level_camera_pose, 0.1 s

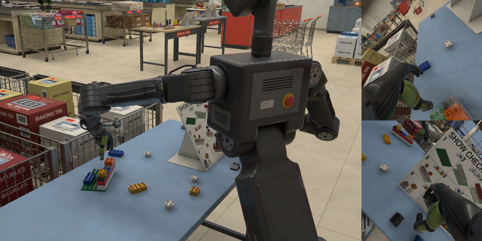R 221 649 1453, 0 100 0, -96 0 29, 26, tips 16 18 106, 16 76 108, 6 43 74, -10 40 67, -21 39 60. L -307 687 1430, 1 100 -1, -17 0 -99, 79, tips 15 1 124, 24 -93 125, 7 -94 126, -10 -41 65, -22 -40 58. Base. Camera 748, 1 35 94, 100 -2 0
R555662613500600500404500529026t500500500i500500500m500500500r500500500l500500500 L423672607501600499483500401079t500500500i500500500m500500500r500500500l500500500 B500500500

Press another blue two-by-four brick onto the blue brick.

R555662613500600500404500529027t501499500l499501499 L427672620500600500479500402079r500500501l500500501
